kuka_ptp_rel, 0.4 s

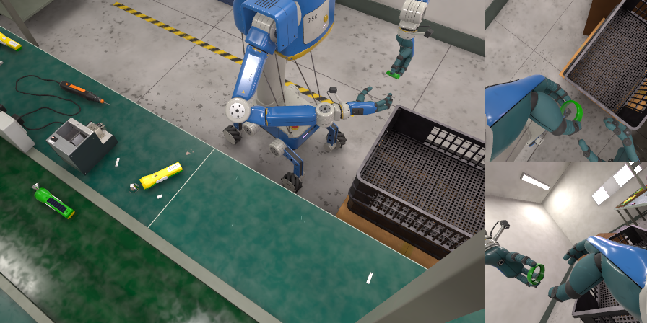R joints 8 49 -28 118 134 -15 -7, 488 -66 903, -3 100 -5, 98 4 19, 65, tips 15 7 124, 21 87 125, 4 87 125. L joints 102 63 -92 122 97 -60 169, 485 29 933, 12 -76 -64, -11 -65 75, 45, tips 16 -16 125, 22 -75 126, 4 -76 125. Torso joints 505. Base. Camera 836 -1057 2023, -39 33 -86, 71 70 -5

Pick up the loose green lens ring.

R: PTP_REL {A1 11.12, A2 16.63, A3 -4.10, A4 2.30, A5 -7.38, A6 -4.18, A7 0.21}
R: GRIP(64.8)
L: PTP_REL {A1 8.97, A2 -4.17, A3 0.26, A4 -8.85, A5 9.02, A6 -18.45, A7 -4.79}
L: GRIP(30.1)
